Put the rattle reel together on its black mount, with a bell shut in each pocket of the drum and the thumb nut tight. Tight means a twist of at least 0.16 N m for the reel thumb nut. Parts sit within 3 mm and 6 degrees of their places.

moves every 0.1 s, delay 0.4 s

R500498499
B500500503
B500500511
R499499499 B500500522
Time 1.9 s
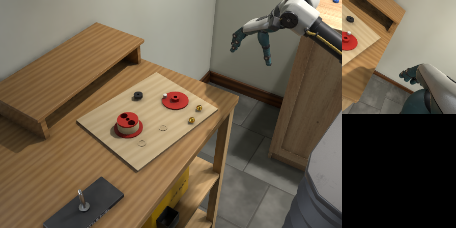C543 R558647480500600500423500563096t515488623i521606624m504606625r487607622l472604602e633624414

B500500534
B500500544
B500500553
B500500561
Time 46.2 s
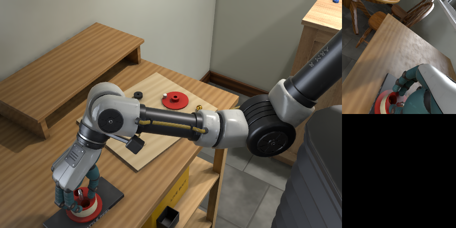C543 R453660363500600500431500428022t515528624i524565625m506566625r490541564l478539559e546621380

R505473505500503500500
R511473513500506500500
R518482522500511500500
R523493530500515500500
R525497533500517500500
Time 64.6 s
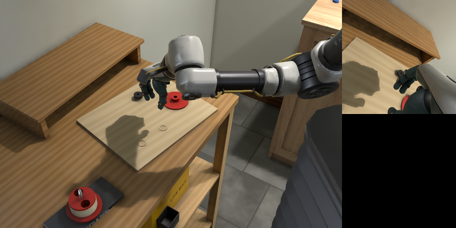C543 R490656442500600500445500584034t515522624i524572625m506571625r490540566l478539560e584621427

R516512525500514500500
R514515520500509500500
R511514513500505500500
R506508506
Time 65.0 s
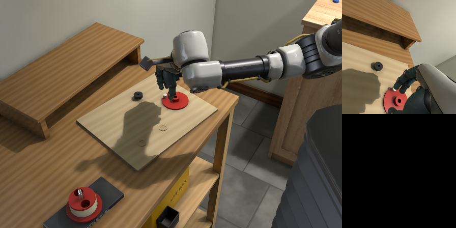C543 R498658454500600500468500595034t515522624i524572625m506571625r490540566l478539560e588615437

hold
R499499499
hold
hold
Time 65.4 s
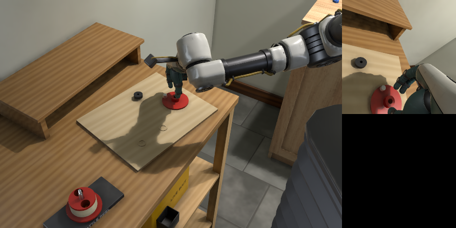C543 R503664461500600499477501597034t515522624i524572625m506571625r490540566l478539560e590612440

hold
hold
R499499498
hold
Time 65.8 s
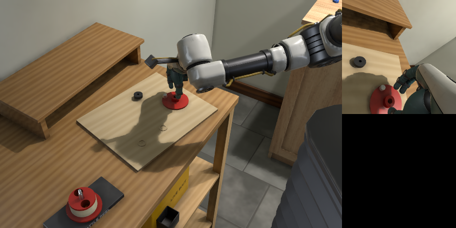C543 R503664461500600500477500597034t515522624i524572625m506571625r490540566l478539560e590612440

R499499499
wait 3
R500499499
R500500498
R500502498
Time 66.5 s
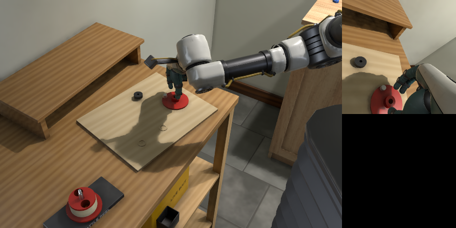C543 R502664461500600500477500597034t515522624i524572625m506571625r490540566l478539560e590613440

R500504498
R500505498
R500505497
R499504498
R499504499
R500504499
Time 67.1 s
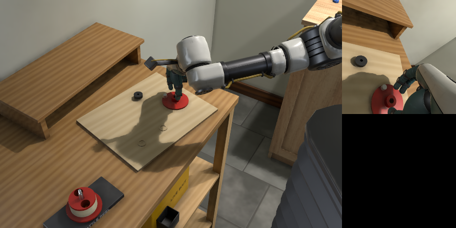C543 R502666460500600500477500597034t515522624i524572625m506571625r490540566l478539560e590614438

R500504499
R500503499
R500502499
R500501499
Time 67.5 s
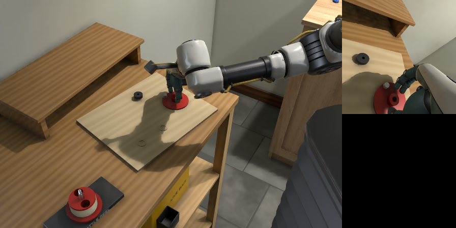C543 R502668460500600500477500597034t515522624i524572625m506571625r490540566l478539560e590616436

hold
hold
hold
Rt500511500i500489500m500489500
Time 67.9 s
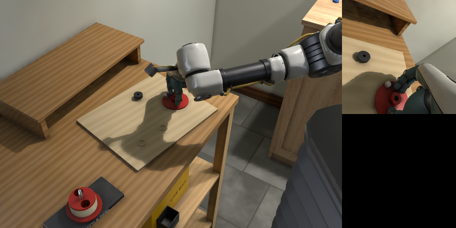C543 R502670460500600500477500597034t515522624i524572625m506571625r490540566l478539560e590616435

hold
Rt500505500i500495500m500496500
Rt500504499i500498499m500499499r500500499l501500499
Rt501510497i499496498m499496498r500500497l501501498
Rt502516495i499492497m499492497l501500497
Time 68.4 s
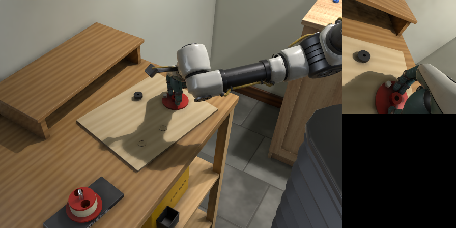C543 R502670460500600500477500597020t515529624i524564626m507564625r490540566l478539560e590616435

Rr500500497l501500497
Ri499492498r500500497l501500497
Rt501514496r500500497
Rr500500497l500500498
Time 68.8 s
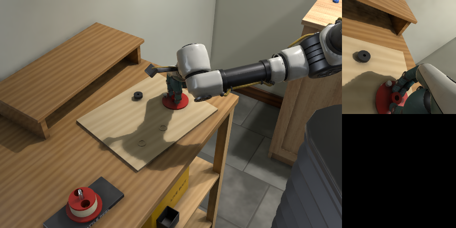C543 R502670460500600500477500597017t515531624i524563625m506563625r490540564l479539558e590616435

Rt500514496r500501497l500500498
hold
R500497499r500501498l500501498
R500496499
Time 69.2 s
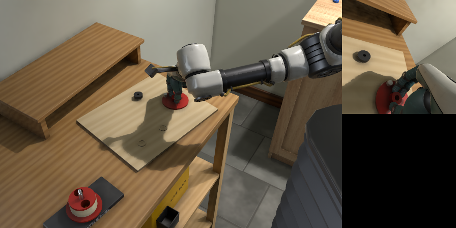C543 R502670460500600500477500597016t516532624i524563625m506563625r490540561l479539555e590616435

R500495499r500501498
R500494499
R500493499l500501499
R500493499
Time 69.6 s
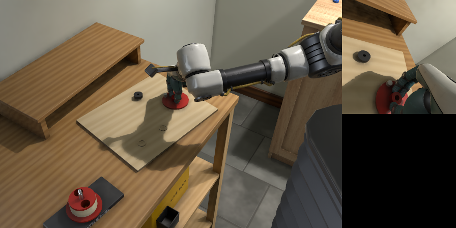C543 R502670460500600500477500597016t515532624i524563625m506563625r490541558l479540552e590616435

R500494499r499501499
R500495499
hold
hold
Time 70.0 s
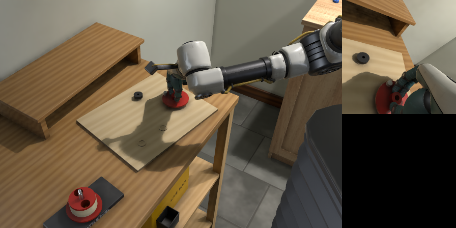C543 R502668460500600500477500597016t515532624i524563625m506563625r490541557l478541552e590615436

R499498499
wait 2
R498496495501498500500
R495492490501495500500
R491487483500492500500
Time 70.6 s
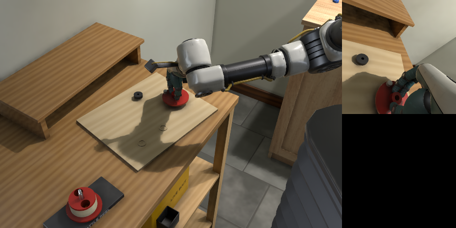C543 R502667460500600500477500597016t515532624i524563625m506563625r490542556l478541551e590615437

R489484479500489500500
R488483478500488500500
R488483478500488500500
R488482477500488500500
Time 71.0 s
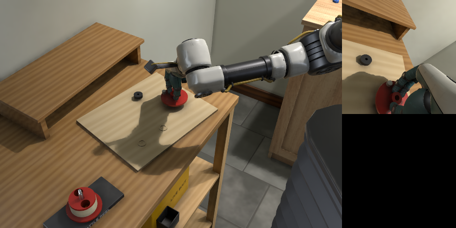C543 R500664457500600500471500596016t515532624i524563625m506563625r490542556l478541551e590616436

R487482476500488500500
R487484476500488500500
R487487475500488500500
R486491473500488500500
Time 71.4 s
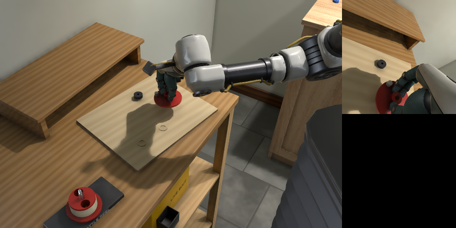C543 R496658448500600500455500589016t515532624i524563625m506563625r490542556l478541551e588618433

R485494472500488500500
R485497472500487500500
R485497473500487500500
R485497473500487500500
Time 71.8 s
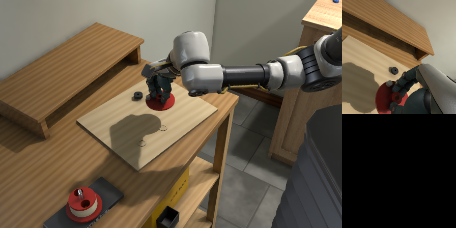C543 R490653438500600501440500580016t515532624i524563625m506563625r490542556l478541551e584622425

R485496473500487500500
R486496472499487500500
R486496472499487500500
R487497473500487500500
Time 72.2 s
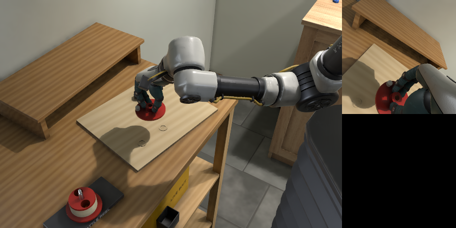C543 R484652427501600501427500568016t515532624i524563625m506563625r490542556l478541551e580627414

R486497473500487501500t499514496r500501500l500501500
R486497473500487501500
R485496473500487500500
R486496473500487500500
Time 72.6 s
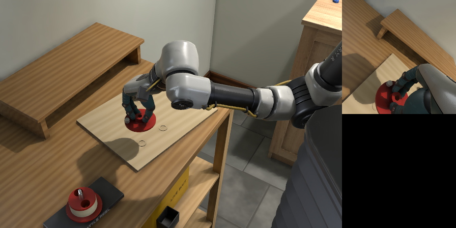C543 R478651416501600500415501553016t515532624i524563625m506563625r490542556l478541551e575630404

R486496473500487500500
R486496474500488500500
R486496474500488500500
R486496474499487500500
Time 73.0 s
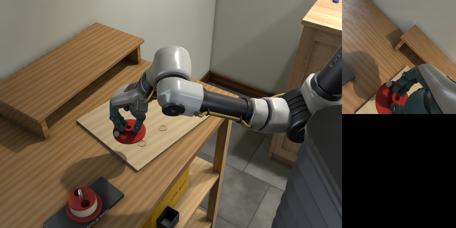C543 R472650405501600501407500537016t514532624i524562625m506563625r490543556l478542551e570630395

R486497473499487500500t502514496
R486497473500487501500
R486496472500487501500
R487496472500487500500
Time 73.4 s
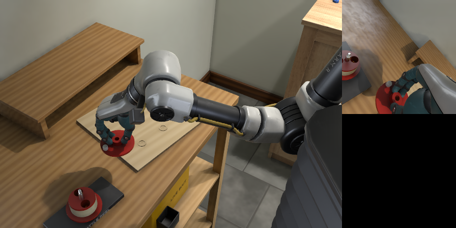C543 R467649396501600501402501522016t513532624i524562625m506563625r490543556l478542551e566630389

R487496473500487500500
R487496473500487500500
R487497473500488500500
R487500474500490500500
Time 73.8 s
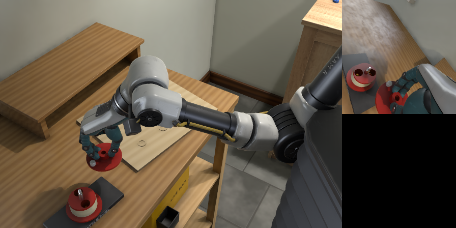C543 R461649383501600501400501501016t514532624i524562625m506563625r490543556l478542551e559627380

R487503475499492501500
R490505480499495501500
R493505485500497500500
R497502492
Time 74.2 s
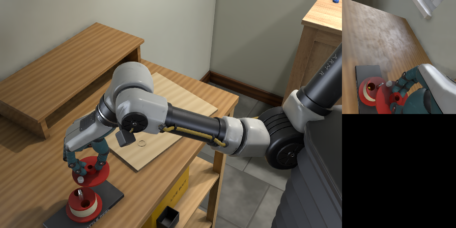C543 R455648373501600501401501484016t514532624i524562625m506563625r490543556l478542551e553624374

hold
hold
hold
hold
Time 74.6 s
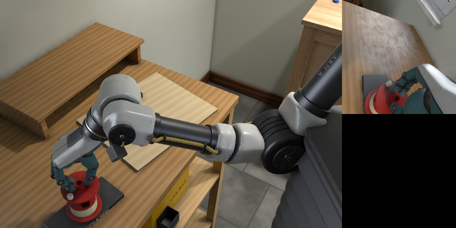C543 R451651367501600501402501478016t514532624i524562625m506563625r490543556l478542551e550622371

hold
R502499500
hold
hold
Rt502514495i498492497m501493497
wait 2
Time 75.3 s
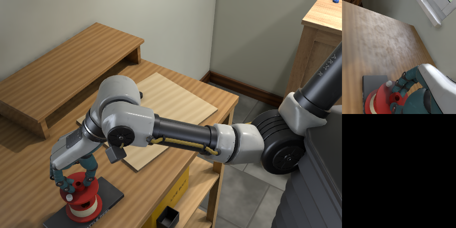C543 R452651367501600501402501479016t514532624i524562625m506563625r490543556l478542551e551623371

hold
R500499499
R500501499
R500502499
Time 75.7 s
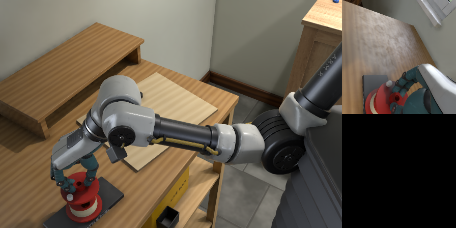C543 R452651367501600501402501479016t515531624i523562625m507562624r490543556l478542551e551623371

R500502499500500501500
R500502500
R501503500
R501503500
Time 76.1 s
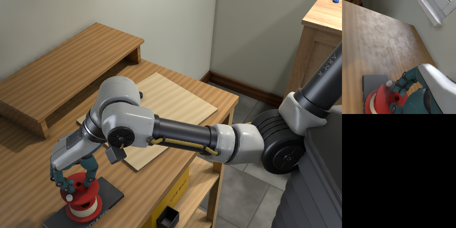C543 R451652367501600501402501479016t515531624i523562625m507562624r490543556l478542551e551623371

R501503499
R501503499
R501503499
R501502499
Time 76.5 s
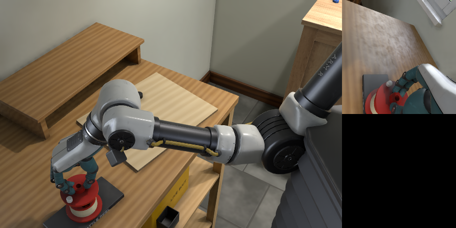C543 R451654367500600500402500479016t515531624i523562625m507562624r490543556l478542551e551623371

R501502499
R501503499
R501503499
R501503500
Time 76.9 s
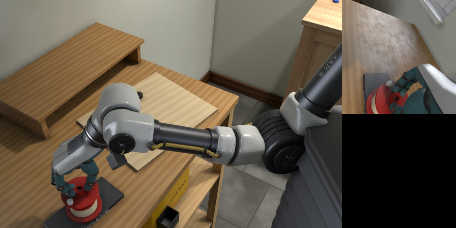C543 R451656367500600500402500479016t515531624i523562625m507562624r490543556l478542551e552623371

R501503500t502515496i499493498m499494498
R501503499
R501503499
R501503499
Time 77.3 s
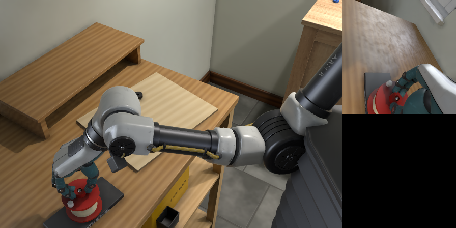C543 R451657367500600500402500479016t515531624i523562625m507562624r490543556l478542551e552623371

R501502499
R501502500
hold
R501498499
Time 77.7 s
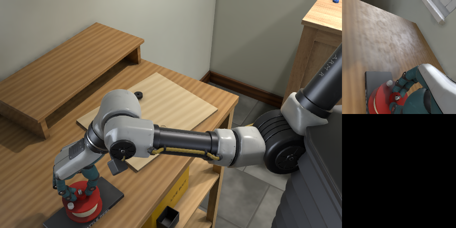C543 R451659367500600500402500479016t516531624i523563625m506562625r490543556l478542551e552623372

hold
hold
hold
hold
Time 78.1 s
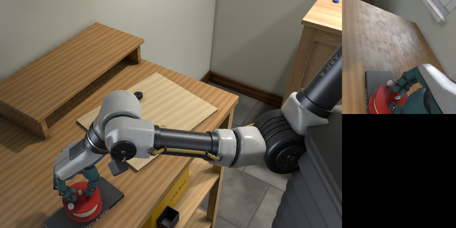C543 R451659367500600500402500479016t516532624i523563625m506562625r490543556l478542551e552624372

Rt500515495
Rt500511497i499494499m500495498
Rt500504499i500498499m500498499
Rt500499500i500501500m500501500
Rt500497500i500503500m500503500
Rt500495500i500505500m500505500
Rt500490500i500510500m500510500r500499502l501498503
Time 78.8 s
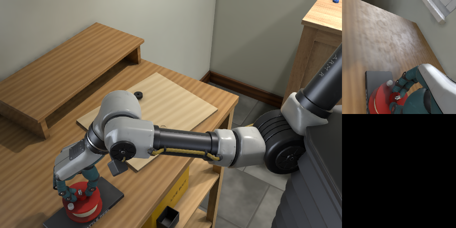C543 R451659367500600500402500479016t516531624i523563625m506563625r490543556l478542551e552624372

Ri500507500m500508500r500498506l500499503
Rt500495500r500499504l501498505
Rl500499502
Rr500498503l500500502
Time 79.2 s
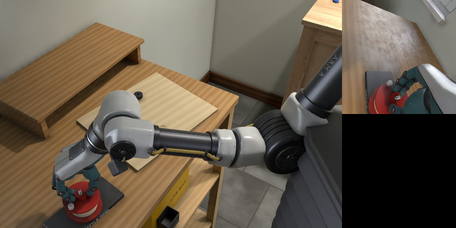C543 R451659367500600500402500479027t515526624i524569625m506568625r490543557l478542552e552624372

Rr500498504l500500502
R501495500
R500490500
R500484499r500501501l501500501
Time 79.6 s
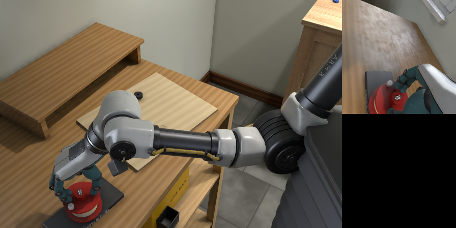C543 R451659367500600500402500479037t515521624i524573625m506573625r490541561l478540556e552624372

R501480499r500501501l501500501
R503480503
R504483508r500500501l500499501
R504488510
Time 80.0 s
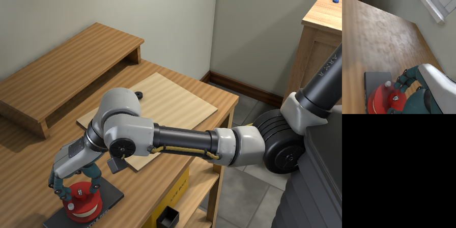C543 R451657367500600500402500479037t515521624i524573625m506573625r490539565l478540558e552623372

R504492509
R502494504
R502497501
hold
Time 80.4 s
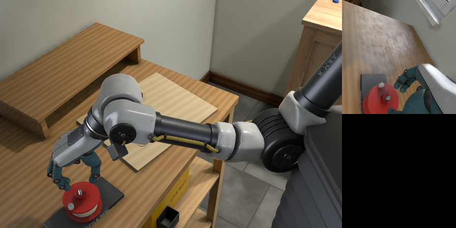C543 R452650370500600501402500479037t515521624i524573625m506573625r490540566l478539559e551623373

hold
Rt500499501i500502501m500499500
Rt500492502i499510502m499491496
Rt500481502i496519502m499476479
Rt499473499i495527499m500473462
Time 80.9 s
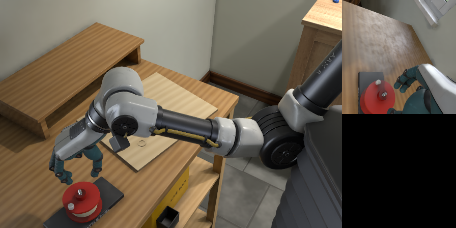C543 R452649371500600500402500479037t515521624i524573625m506573625r490540566l478539559e551623374

Rt500475497i495522497m501481458
Ri495513496m501494472
Rm501498489
Rm500499495
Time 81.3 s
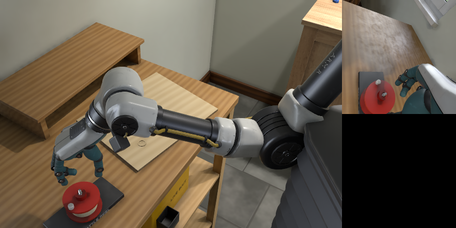C543 R452649371500600500402500479052t515504626i520592627m505550605r490540566l478539559e551623374

hold
Rm500500497
Rt500506501i500498500
R502498506500501500500t500516501i500489500
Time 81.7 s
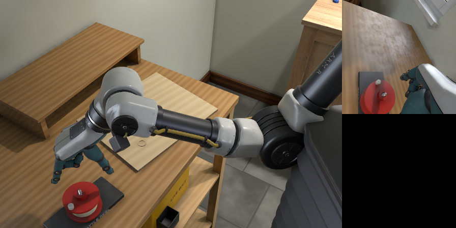C543 R452649371500600500402500479069t515488623i516601625m506543577r490540566l478539559e551623374

R505499515500502500500
R508500527500503500500t500512500
R511500536500504500500t500512500i500492499
R512499541500504500500t499514500i499488500
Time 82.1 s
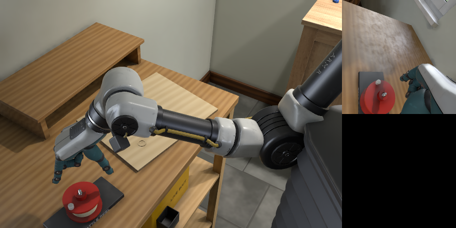C543 R452649372500600500402500479060t515494624i515597626m506543574r490540566l478539559e551623375

R512500542500504500500t500513500i500487500
R511500541500504500500t500501500i500498500
R511499540500504500500t501506499i501494499m500500499r500500499l501500499
R511499540500504500500t500501500i500497500m500501500r500501500l501500500
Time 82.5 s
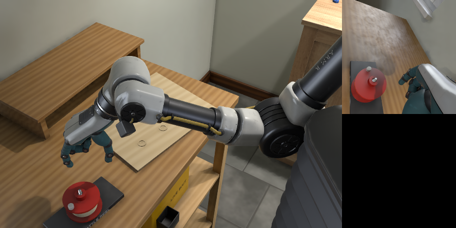C543 R456650385500600500401500484037t515511624i515584625m506543574r490540566l478539559e555626387

R511500540500504500500t500503500m500500501
R512502541500504500500t500503500i500496500m500500501
R511503541500504500500t500501500i500499500
R511506541500504500500
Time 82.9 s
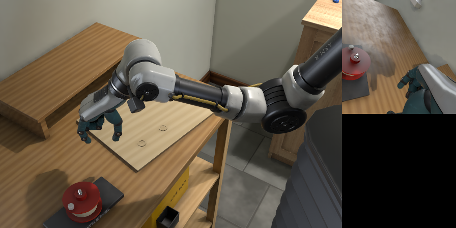C543 R460650402500600500401500489026t515519624i516576625m506544574r490540566l479539559e560626404

R511508540500504500500
R511509540500505500500
R511508539500505500500t500499500
R511508540500504500500
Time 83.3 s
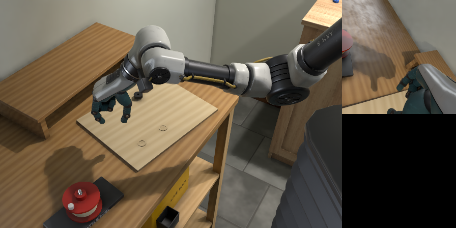C543 R464652420500600500400500495023t515520624i515574625m506543575r490541566l479539559e566621422

R511508540500504500500
R511508541500504500500
R510507541500504500500
R511508541500504500500
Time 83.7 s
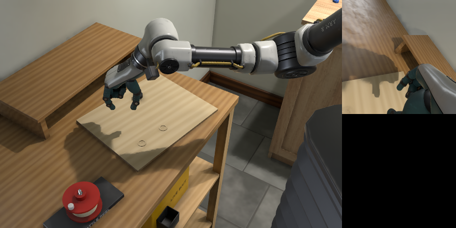C543 R468656437500600500400500501024t515519624i515574625m506543575r490541566l479539559e573613436

R511511539501504500500
R510514531
R506514519
R504509509
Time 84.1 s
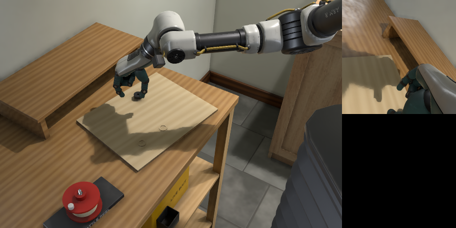C543 R473660454501600499400501507025t515519624i515574625m506543575r490541566l479539559e577605447

hold
R501499500
hold
hold
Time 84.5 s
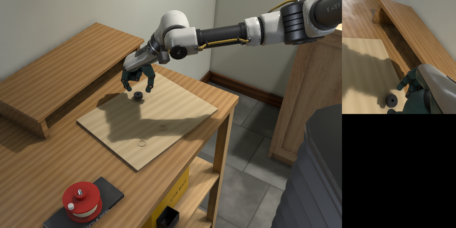C543 R475666464501600500400501509025t515519624i515574625m506543575r490541566l479539559e578603448

hold
hold
R499498498
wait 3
R500499499
R500500499
